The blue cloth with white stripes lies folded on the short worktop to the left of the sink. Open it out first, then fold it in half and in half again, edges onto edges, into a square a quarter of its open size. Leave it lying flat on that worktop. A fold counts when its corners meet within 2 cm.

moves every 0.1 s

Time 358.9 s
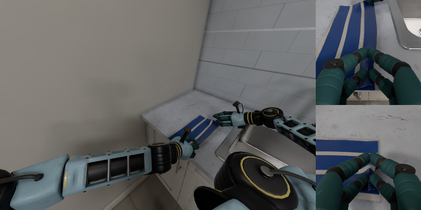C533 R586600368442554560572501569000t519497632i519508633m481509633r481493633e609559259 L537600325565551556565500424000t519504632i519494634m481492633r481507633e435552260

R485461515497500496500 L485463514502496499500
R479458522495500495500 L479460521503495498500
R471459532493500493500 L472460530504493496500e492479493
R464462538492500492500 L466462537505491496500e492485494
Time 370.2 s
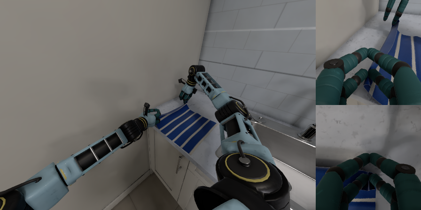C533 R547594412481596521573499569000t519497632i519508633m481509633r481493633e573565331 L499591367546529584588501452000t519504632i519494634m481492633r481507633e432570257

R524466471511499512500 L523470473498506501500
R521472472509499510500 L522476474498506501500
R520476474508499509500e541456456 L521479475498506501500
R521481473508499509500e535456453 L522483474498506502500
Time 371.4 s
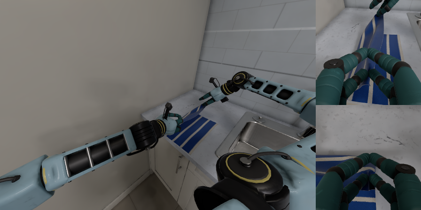C533 R570584387454574549572499569000t519497632i519508633m481509633r481493633e607541286 L523582342560538571576501435000t519504632i519494634m481492633r481507633e428559257

R532529464513500513500 L532529464497509502500
R533537463514500514500 L533537463497509503500
R530541466513500513500 L531541466497508502500
R525541472510499511500 L526540471497507502500
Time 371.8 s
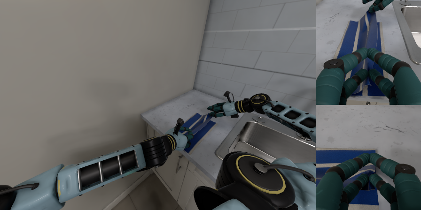C533 R580595376444558559573499569000t519497632i519508633m481509633r481493633e610553268 L533594331565542564570501428000t519504632i519494634m481492633r481507633e430565258

R519537478507499508500 L521536476498506501500
R511525485 L513524484
R505513492 L506512491
L501504496
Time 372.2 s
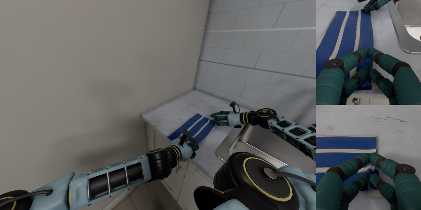C533 R584603371441552562572500569000t519497632i519508633m481509633r481493633e610563262 L538602326567543560567500425000t519504632i519494634m481492633r481507633e433571258

R500500498500500500500
hold
hold
L500499499
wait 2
L499499500
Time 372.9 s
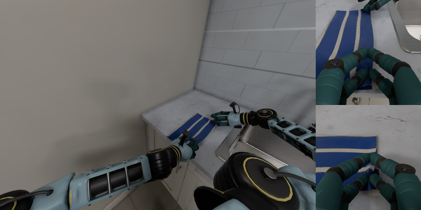C533 R584603371441552562572500569000t519497632i519508633m481509633r481493633e610563262 L538602326567543560566500425000t519504632i519494634m481492633r481507633e433571258

hold
hold
hold
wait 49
R503503498 L504503496e505498502
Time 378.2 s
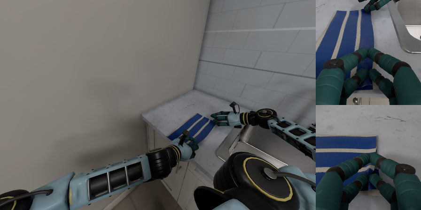C533 R584603371441552562572500569000t519497632i519508633m481509633r481493633e610563262 L538602326567543560566500425000t519504632i519494634m481492633r481507633e433571258

R506508498 L508507493e508503502
R506509498 L508509493e508506501
R504508498i500484492m500483492 L505508495i500518491r500484492e505507500
Rt500503497i500491495m500489495r500511494 L501505498t500495497i500511494m500510495r500490495e503504500
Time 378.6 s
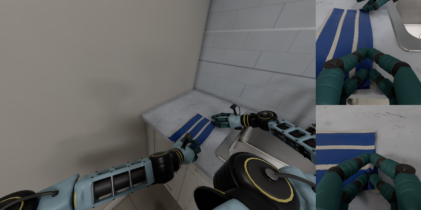C533 R586606371441552562572500569000t519497632i519508633m481509633r481493633e609565262 L540605325567543560566500425000t519504632i519494634m481492633r481507633e434572258

Rt500492499i500503497m500502497r500497497 Lt500507498i500497496m500497497r500503497e502502500
Rt500485499i500512498m500510498r500488497 Lt500515498i500488497m500489498r500512498
Rt500486500m500512499r500487498 Lt500514499i500487499m500488499r500513499
Rm500510500r500487499 Li500489500
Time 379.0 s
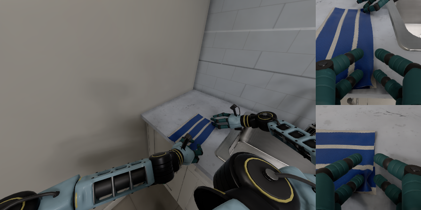C533 R586607371441552562572500569019t519482631i519517631m481518631r481483631e610565262 L540605325567543560566500425018t519518631i519484631m481483631r481518631e434573258

Rt500496500m500505500r500491500 Lr500505500
Rm500501500r500494500 Lr500501500
R499498499r500496500 L499498498
R499492499r500499500 L499492498
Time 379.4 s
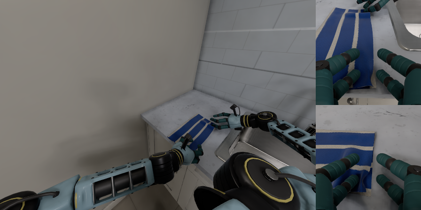C533 R586607371441552562572500569023t519480631i519519631m481520631r481476631e610565262 L540605325567543560566500425024t519520631i519480631m481480631r481520631e434573258

R499484499r500503500 L497485497
R498475500 L495476494
R497470502 L492471492
R497476502 L494476493500500500500
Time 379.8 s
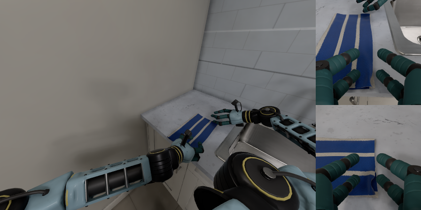C533 R586599372441552562572500569023t519480631i519519631m481520631r481479631e610562262 L538598323567543560567500425024t519520631i519480631m481480631r481520631e432569258

hold
R499495500
hold
hold
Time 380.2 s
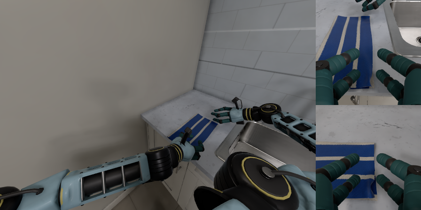C533 R585597372441552562572500569023t519480631i519519631m481520631r481479631e610561262 L538596323567543560567500425024t519520631i519480631m481480631r481520631e431567258

hold
R490496494495500494500t500488500i500513501m500512500r500488501 L478496492498497501500t500503500i500497500m500497500r500503500
R481494490489500489500t500483500i500518501m500517500r500484501 L458494486497495502500
R472493487484500484500 L440491481496493503500m500498500
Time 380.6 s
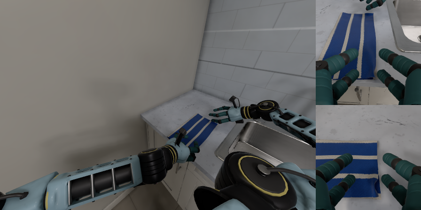C533 R582596370445560558572500569048t519467631i519531632m481531631r481469632e609556262 L530595320565545561569500428029t519523631i519478631m481477631r481522631e426566256

R469493486482500483500 L434491479496492504500
R469496487482500483500 L434491480496492504500
R470499488482500483500 L436491480495492504500e455480469
R470502489482500483500 L436491480495492504500e456479465
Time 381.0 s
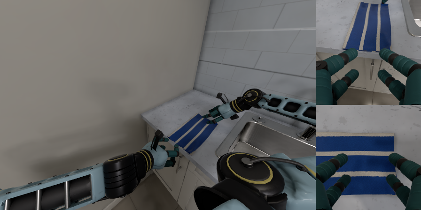C533 R573595366459580543572500569058t519463631i519537632m481536631r481464632e608538267 L509592314557550565575499434030t519523631i519477631m481477631r481523631e410562247

R470503488482500483500e485463531 L435491479495492504500e458477460
R470504488482500483500e485469534 L435491479496492504500e461478456
R470506487482500483500e484475536 L435491479496492504500
R470508488482500483500e482479540 L435490479495492504500
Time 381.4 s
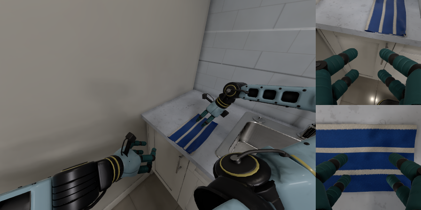C533 R563598362477594525572500569058t519463631i519537632m481537631r481464631e603527278 L487589308549556567581500442030t519523631i519477631m481477631r481523631e397555233

R470511487482500483500 L435490480495491504500
R470513487483500483500 L435490480495491504500
R472513488484500484500 L438491481495492503500
R480509491488500489500 L456494485
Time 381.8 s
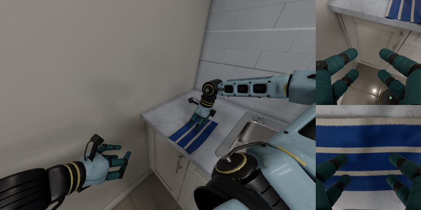C533 R554602358496600506572499569058t519463631i519537632m481537631r481464631e596522292 L466586302540561569586500450030t519523631i519477631m481477631r481523631e388550215

L476496491498497502500
hold
hold
L500499498500500500500
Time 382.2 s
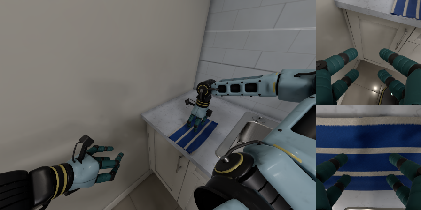C533 R553603358498600502572500569058t519463631i519537632m481537631r481464631e594522296 L463586301538562568587500451030t519523631i519477631m481477631r481523631e387549210

hold
hold
L499500499
L500500499
R501505499500500499500
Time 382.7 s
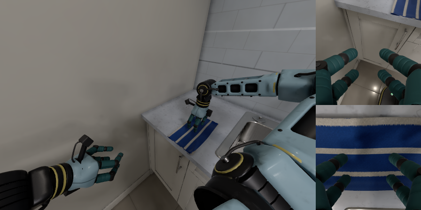C533 R553602358498600502572500569058t519463631i519537632m481537631r481464631e595522297 L463586301539562568587500451030t519523631i519477631m481477631r481523631e387549210

R501514500499500498500
R500519500498499498500
R500519500
R500513499
